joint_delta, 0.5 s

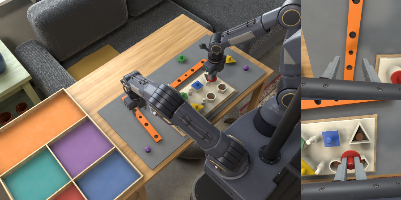R joints -26 25 -7 111 -21 52 33, 401 -111 116, 1 0 -100, 1 -100 0, 15. L joints 7 36 4 88 -26 58 5, 517 267 81, 0 0 -100, -11 -99 0, 50. Torso joints 430. Base. Camera -159 672 1233, 48 -34 -81, -65 -75 -7

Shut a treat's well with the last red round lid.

R422533515569494431619495
